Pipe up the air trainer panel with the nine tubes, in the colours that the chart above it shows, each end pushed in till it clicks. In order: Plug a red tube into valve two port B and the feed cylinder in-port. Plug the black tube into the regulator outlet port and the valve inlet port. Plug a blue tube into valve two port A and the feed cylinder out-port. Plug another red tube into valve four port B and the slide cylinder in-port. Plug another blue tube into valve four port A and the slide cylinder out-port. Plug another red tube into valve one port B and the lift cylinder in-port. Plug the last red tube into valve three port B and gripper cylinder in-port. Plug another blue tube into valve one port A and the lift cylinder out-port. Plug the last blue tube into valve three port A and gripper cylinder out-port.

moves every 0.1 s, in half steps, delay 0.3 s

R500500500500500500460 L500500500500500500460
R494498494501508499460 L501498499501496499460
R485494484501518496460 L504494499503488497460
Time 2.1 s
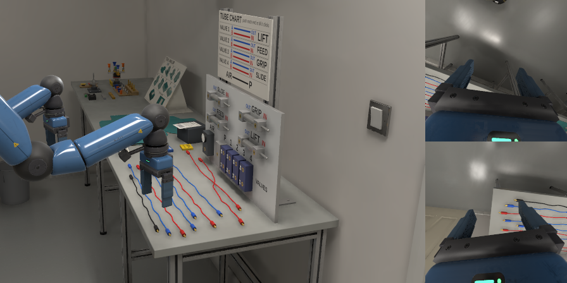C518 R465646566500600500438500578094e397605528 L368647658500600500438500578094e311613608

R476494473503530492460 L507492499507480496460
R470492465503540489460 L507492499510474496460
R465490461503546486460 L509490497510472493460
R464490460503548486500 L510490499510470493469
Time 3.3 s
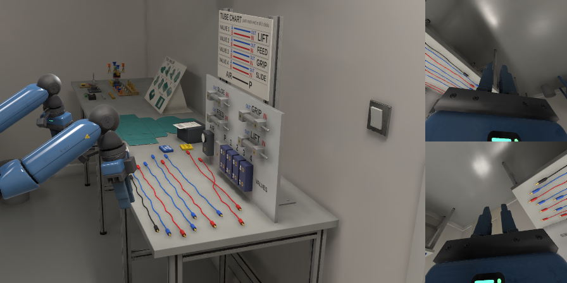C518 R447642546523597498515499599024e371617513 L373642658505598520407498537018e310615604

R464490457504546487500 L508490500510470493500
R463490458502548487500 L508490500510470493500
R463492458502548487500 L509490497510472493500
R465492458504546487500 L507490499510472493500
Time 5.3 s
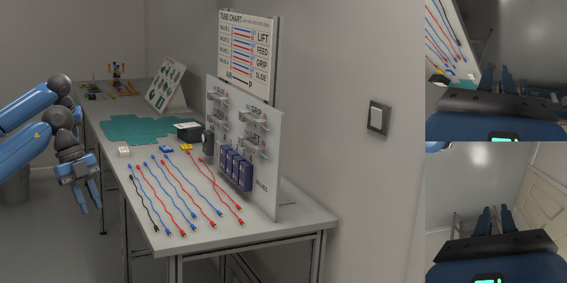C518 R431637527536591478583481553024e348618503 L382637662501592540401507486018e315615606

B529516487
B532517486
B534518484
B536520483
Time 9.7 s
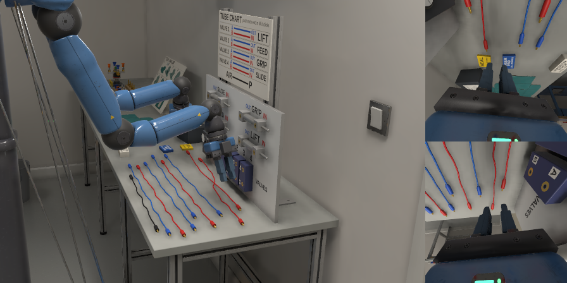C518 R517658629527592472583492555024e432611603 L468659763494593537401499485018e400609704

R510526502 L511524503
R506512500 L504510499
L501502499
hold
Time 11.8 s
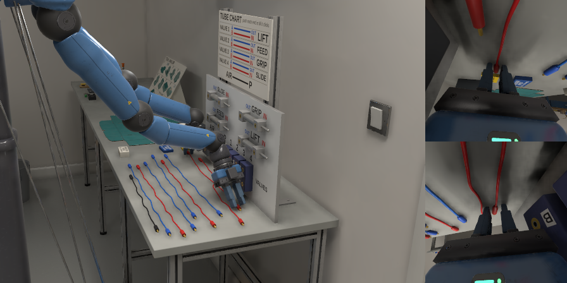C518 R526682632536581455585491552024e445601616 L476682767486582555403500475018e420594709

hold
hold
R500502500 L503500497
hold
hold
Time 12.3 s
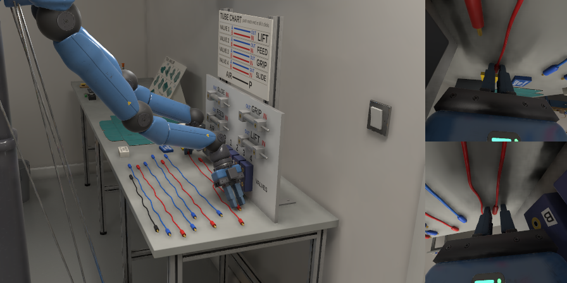C518 R526682632536582455585491552014e445601616 L475682767485582555403500474011e420594709

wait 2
R496478499 L499476496
R492452497 L493450496
R485432495 L486428491501500499500
R476420492 L476416487
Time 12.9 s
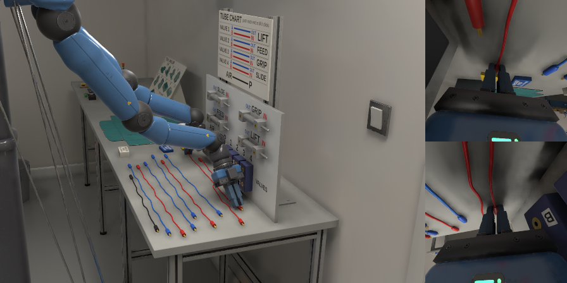C518 R525681632536582455585491552010e445601616 L475682767485582555403500474010e420594709

R468406489 L469402482
R461398488499498499500 L462396481
R452404493497488500500 L458398468500510503500
R443416502496478501500 L457402455500522503500
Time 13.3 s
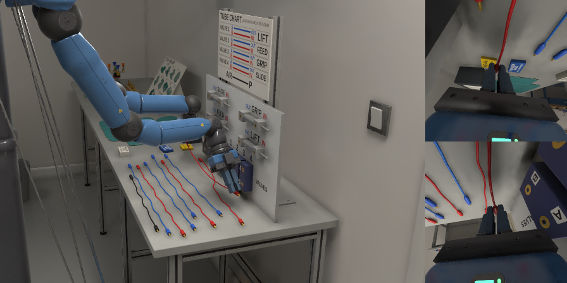C518 R522668631536582456585491553010e437607611 L473669766486582555403500475010e409604704

R436436509496468501500 L456412440500534500500
R429452513496460501500 L456424428500544500500
R428462514496456501500 L458434424501550501500
R430468517496454501500 L462436423501550501500
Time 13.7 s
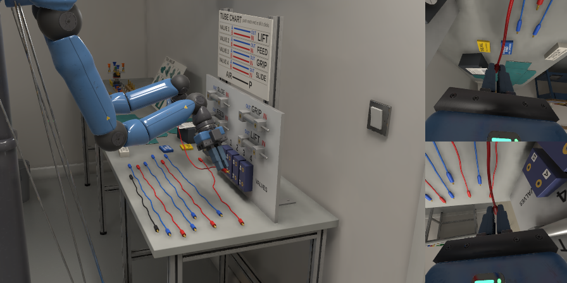C518 R510646631542582460577491563010e426613605 L464644757493582556401501486010e396611698

R439472523496452501500 L469440424500550503500
R447474529496452501500 L475446425499550501500
R457480536497454503500 L486450425500550500500
R465484542499454501500 L494452425500550500500
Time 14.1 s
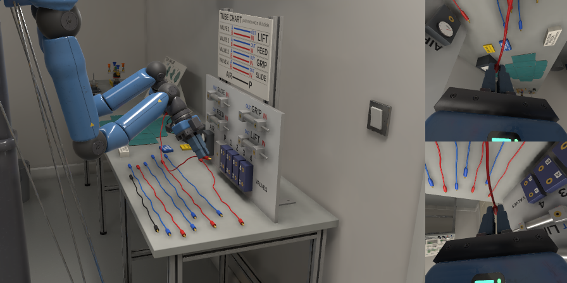C518 R494638634553581474551494586010e413617597 L455629740514582556403500524010e380617690

R476488548497452500500 L504456427500550500500
R488492554497452500500 L516462427500552500500
R502498562497454503500 L527466427500552500500
R514506570497454503500 L537470429500550500500
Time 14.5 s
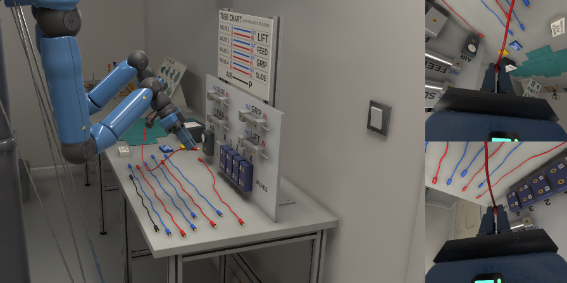C518 R486634641557581490522496597010e406618591 L453620726531582548416500554010e371618687

R524520571497456500500 L542476437500548500500
R533536566500462500500 L541480447499542501500
R539550552500474500500 L536486462500530500500
R542560538500484500500 L529492481499518499500
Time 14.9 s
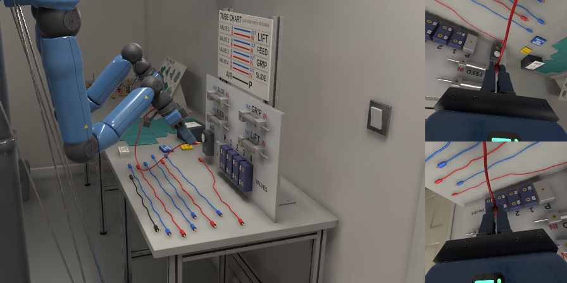C518 R486634657556582511482500598010e407618593 L459611708548582532446500584010e372618686

R545566526500492500500 L523498495499508499500
R546570519 L518500505500502500500
R546572516 L518502507
R545570515 L518502507
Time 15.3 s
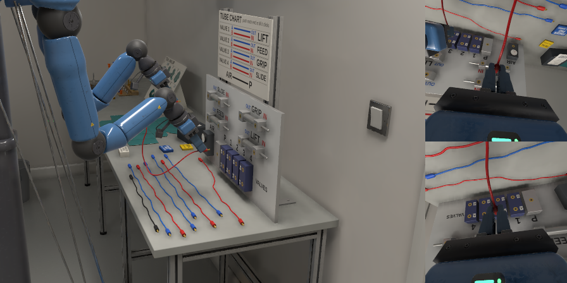C518 R495646668553582520464500593010e412617597 L467609701554582521464500593010e378617686

R537556512 L513502504
R528542509 L508500503
R523530506
R517522503
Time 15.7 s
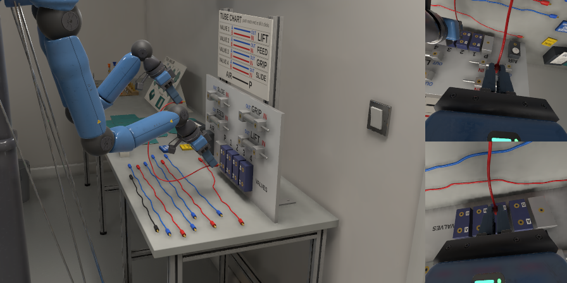C518 R505661672553582520464500593010e417615602 L471610703553582521464500593010e382617687

R510512502
R503504500 L500500500
hold
hold
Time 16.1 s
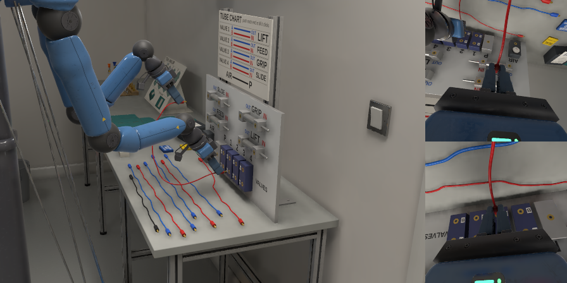C518 R510667673554582520464500593010e421614605 L472610703554582521464500593010e382616687

R499500499497502508500
R499500499495502515500
R504498501
R510500504
R515500507
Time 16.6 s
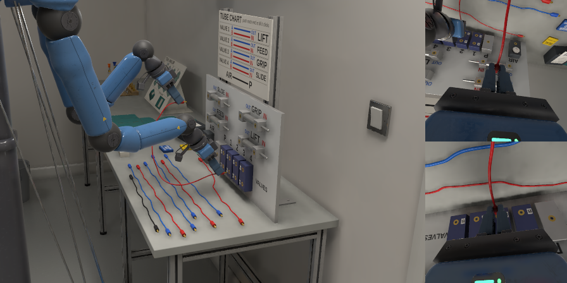C518 R510668673552583519465500594010e422613606 L472610703554582521464500593010e382616687

R518498507
R517500506
R523498506500500497500
R525498506
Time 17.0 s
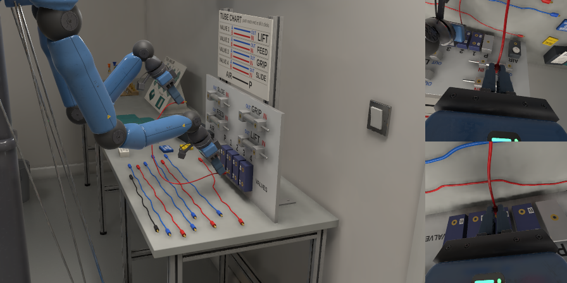C518 R512668674548586518465500594010e426612608 L472610703554582521464500593010e382616687

R528498509501502496500
R527498508503502494500
hold
hold
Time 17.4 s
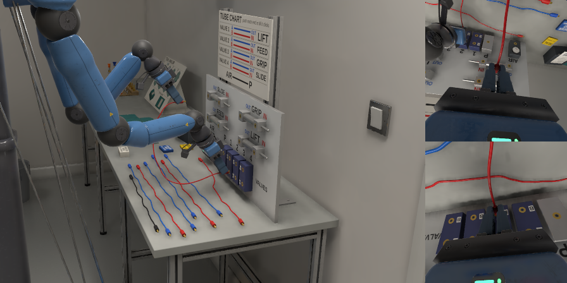C518 R514668675547586518464500593010e428610610 L471609703554582521464500593010e382616687

hold
hold
hold
hold
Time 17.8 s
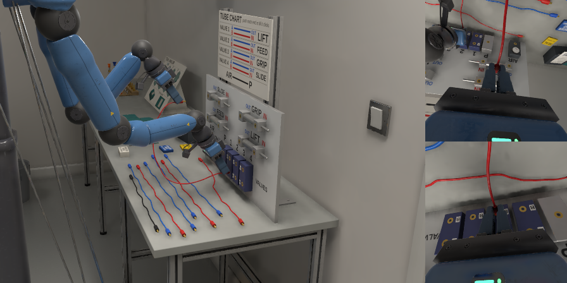C518 R515668675547586518465500594010e429610611 L471609703554582521464500593010e382616687

R511498503501500496500
R506498500500500497510
R503498500501500499508
hold
R504500501500502497500
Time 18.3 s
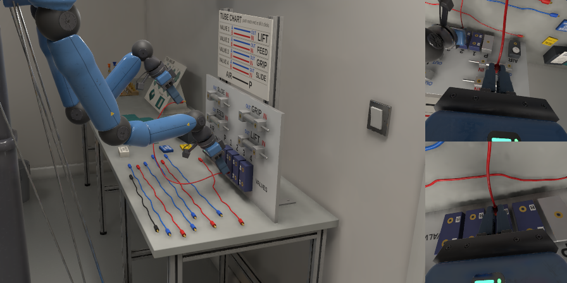C518 R515668675547586518465500594010e429610611 L471610703554582521464500593010e382616687

R503500500
hold
R499496499
R490480496
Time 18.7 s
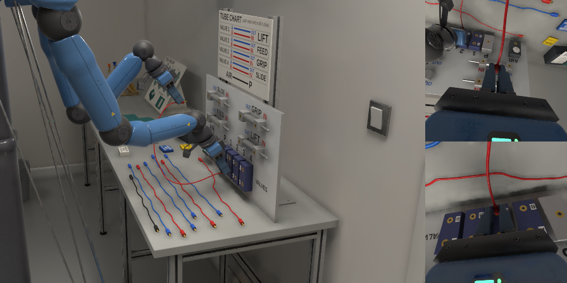C518 R515668675548586518465500594018e429610611 L472610703554582521464500593010e382616687

R479462490 L503500497
R471446478499498501500 L514504492
R465434467 L527510488
R463420453 L541516482
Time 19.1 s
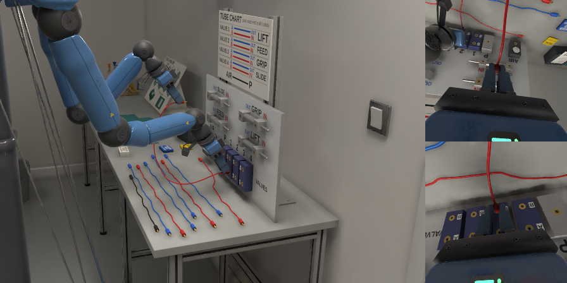C518 R514665675548586518465500594018e428611610 L472610703554582521464500593010e382616687

R457410444 L553518480500502500500
R452412441 L554522481
R445424442501502499500 L550526485
R437448446 L543534495
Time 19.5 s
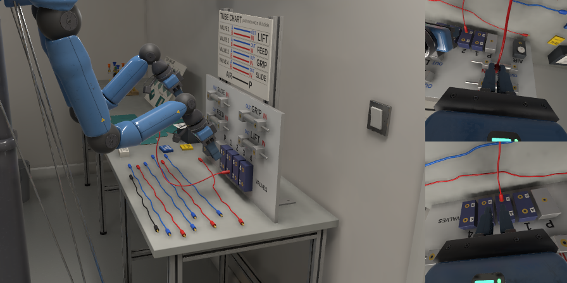C518 R506649666547586518464500593018e421614604 L479613700553582521464500593010e386616686

R430470453501500496500 L535538502
R427484459502500493500 L530542508
R427492459502500493500 L528542512
R433496462501500496500 L525540512
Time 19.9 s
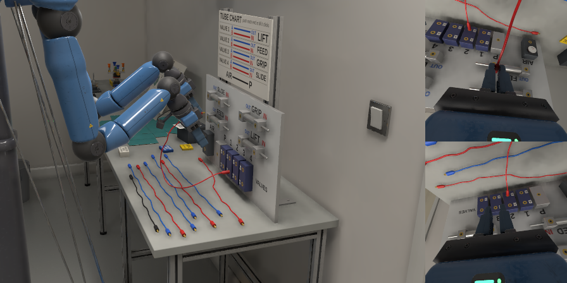C518 R495635655548586519465499594018e412617595 L489619698553582520465499594010e391614685

R443498469501500496500 L525536509
R465500481 L525526509
R487500493 L522516509
R497500500 L514508506
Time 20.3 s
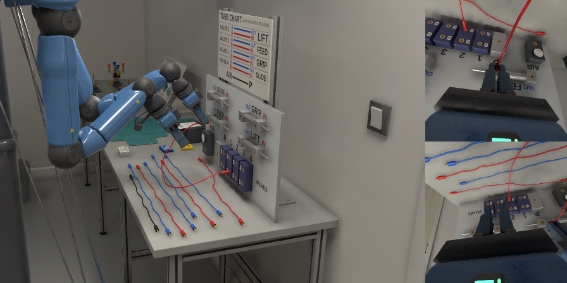C518 R477632645553583520465499594018e399619583 L496629700553582520465500594010e392614686

hold
hold
hold
hold
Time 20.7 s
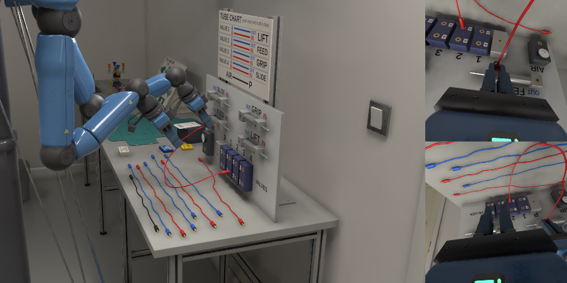C518 R474632644553582520465500594018e395618578 L500632701553582520465500594010e394613687

hold
L506500503
L511500506
L514500506
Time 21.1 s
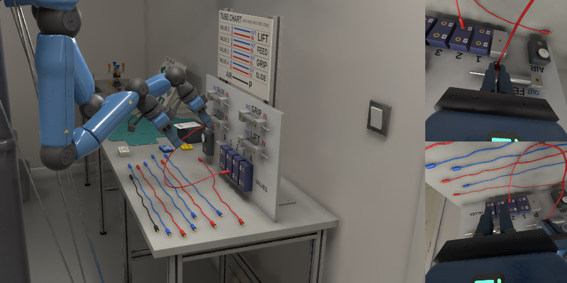C518 R474632644553582520465500594018e395618578 L500632701554582520465500594010e394613687

L514500506
L515498507500500497500
L518498507
L522496509501500496500
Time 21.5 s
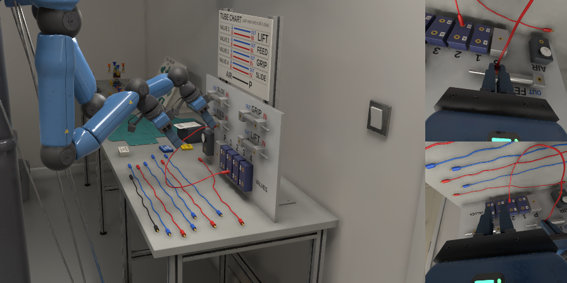C518 R474632644553582520465500594018e395618578 L503632702553582520465500594010e396612687

L525496509503500494500
L524496510
hold
hold
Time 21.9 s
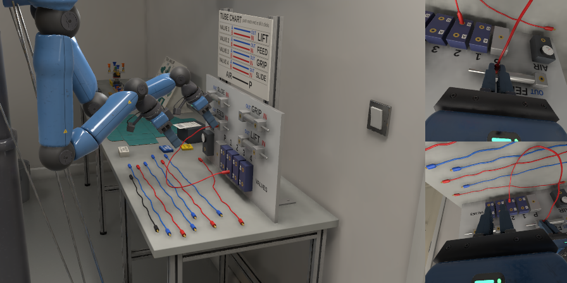C518 R474632644553582520465500594018e395618578 L504632703553582520465500594010e398611687

L510496504501500496500
L501498501500500497510
L501498501501500499508
L501498501501500499500
hold
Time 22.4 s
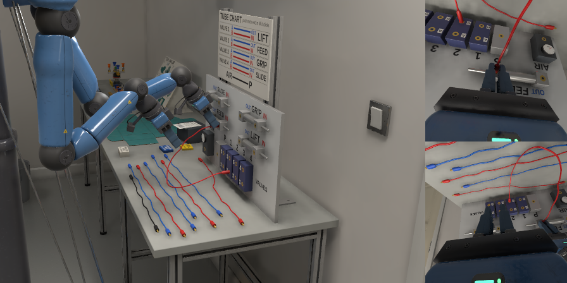C518 R474632644553582520465500594018e395618578 L505632703553582520465500594010e399611687

L499496499
L490482496
L478466491
L456456484
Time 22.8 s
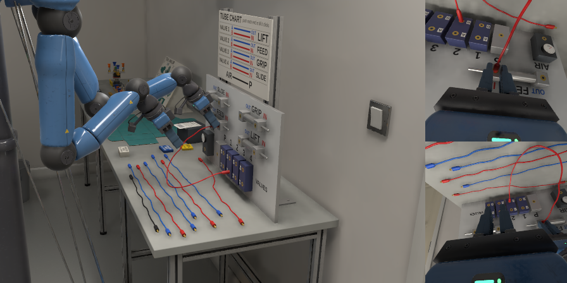C518 R474632644553582520465500594018e395618578 L505632703554582520465500594018e399611687

L437452478
R499498499 L416454470497496500500
L399458467494490500500
L387472470492478500500
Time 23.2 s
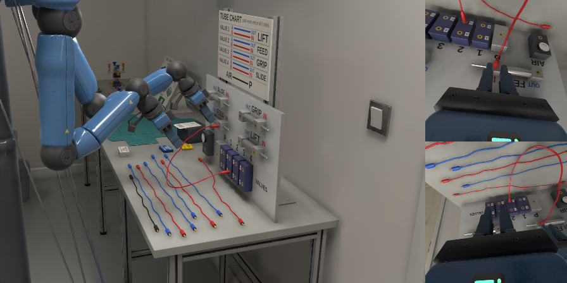C518 R474632644553582520465500594018e395618578 L501627702554582520465500594018e396612687

R499500496500504500500 L385488472490468498500
R496504484501516501500 L393506481487460498500
R492508469503526503500 L405518488484454498500
R490512455504536504500 L421528493483452500500
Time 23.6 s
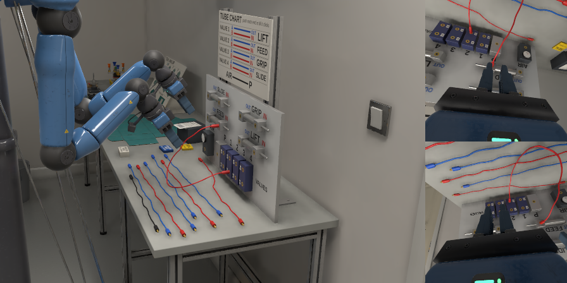C518 R474632644553582520465500594018e395618578 L478617695553582521457504590018e383616685

R490516446506546506500 L435534496483454500500
R488516445507548504500 L446534499484456498500
R486516442506548506500 L453534501487458498500
R486516442507550507500 L458534502487460498500
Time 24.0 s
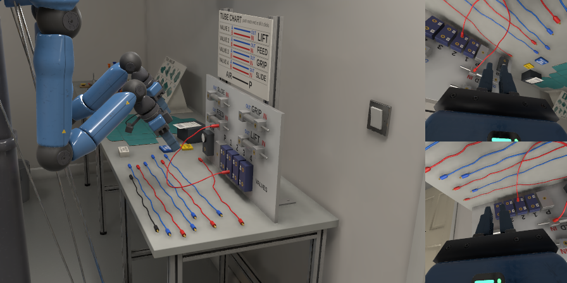C518 R473634637554583512483497598018e393618575 L457620691546584529431514571018e367619685

R486516442507550507500 L460534502487460498500
R484516443506548506500 L463534502487462498500
R484514443506548506500 L463534502486462497500
R484516443506548506500 L463534502486462497500
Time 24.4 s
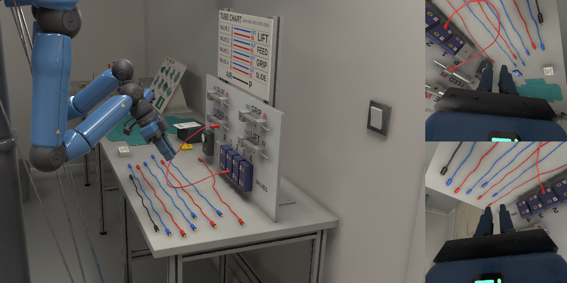C518 R470638624552585496521491597018e389617572 L447627691538586533412521543018e358619686

R483516445506550506500 L465534501487462498500
R483516445506550506500 L462534501487462498500
R484516446507548507500 L462534501487462498500
R483516447507548507500 L463534502487462498500
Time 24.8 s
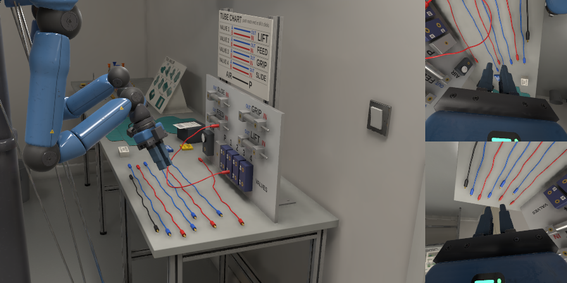C518 R466641612544588483556489582018e386616570 L438635692529589534404526513018e351618688

R481514449506546506500 L466532499487464498500
R485510459504536504500 L472524499489472497500
R491508470503526503500 L480516500493480498500
R496504484501514501500 L490508501496488501500
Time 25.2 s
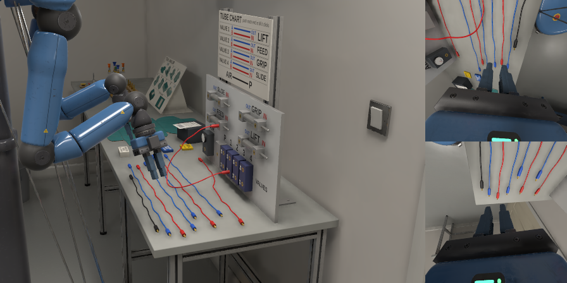C518 R463644601532591474580488559018e382616572 L431642692521592533405528485018e345617689

L497504500
L500500500
hold
hold
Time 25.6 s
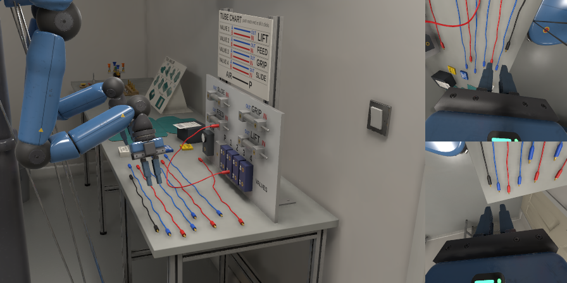C518 R460647593522593470593489536018e380616573 L425647692516594530410527464018e342616690

hold
R500496500 L500494500
R500482500e500482500 L500482500e497482500
R500466500e500464500 L500468500e497464500
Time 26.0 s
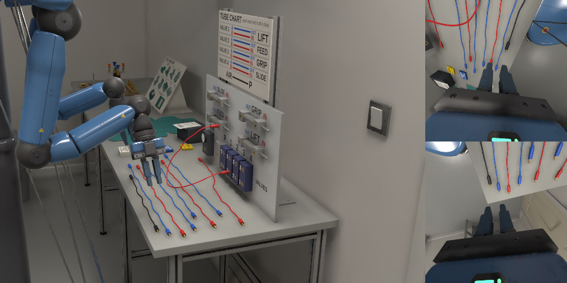C518 R460647593522593470593489536018e380616573 L425647692516594530410526464018e342616690

R500460500e500458500 L500460500e497456500
R497464500e500460500 L500462500e497460500
R497474500e500472500 L500474500e497470500
R500490500 L500490500
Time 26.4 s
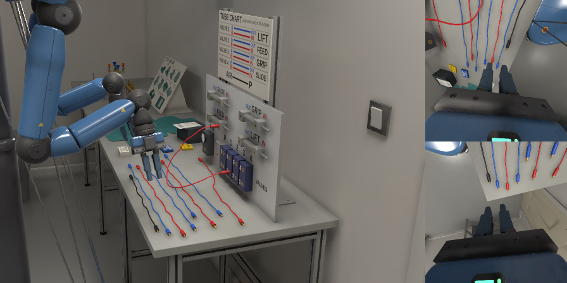C518 R461641593522593470593489536018e380612573 L425642692516594530410526464018e342612690

hold
hold
hold
R500498500
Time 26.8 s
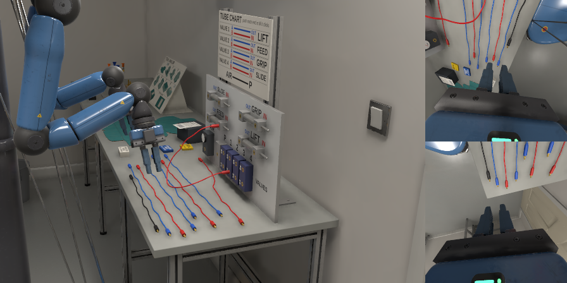C518 R460637593522593470593489536018e380606573 L425637692516594530410526464018e342606690

R500506500499500501500 L500506500501500501500
R500532500497500506500 L500532500501500510500
R500560500496500510500 L501560499502500520500
R501582501494500511500 L504582499504500527500
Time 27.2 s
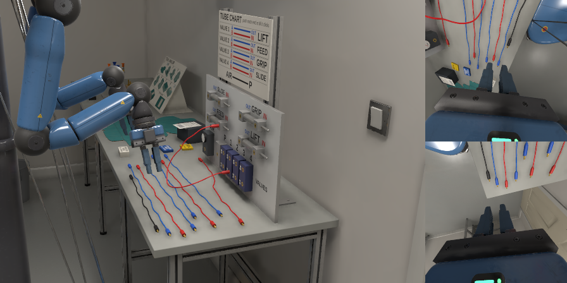C518 R460637593522593470593490536018e380606573 L425637692515594530410526464018e342606690

R501592501494500511500 L503592500505500528500
R500590500 L500590500504500524500
R500578500499500501500 L499578499503500517500
R497560500 L499560499501500510500
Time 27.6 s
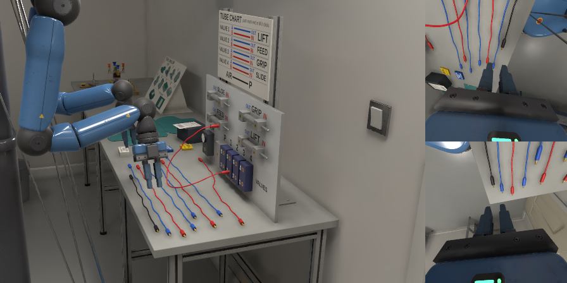C518 R460652593515593466593498536018e382606574 L426652692500594533407512465018e347608688

R499542501 L499544499500500506500
R499524501 L500524500500500503500
R500510500 L500510500
R500504500 L500504500
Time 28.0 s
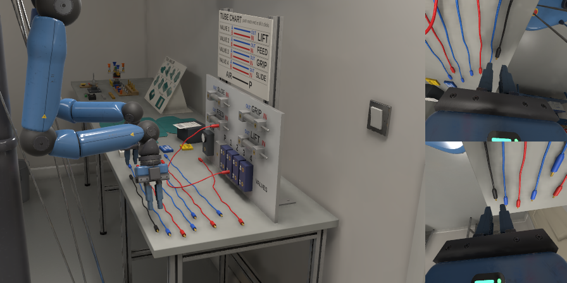C518 R460668593513592464593501536018e383607575 L426668692489593535406502465018e354609687

L500502500
hold
hold
R500508500492500497500 L497508500508502503500
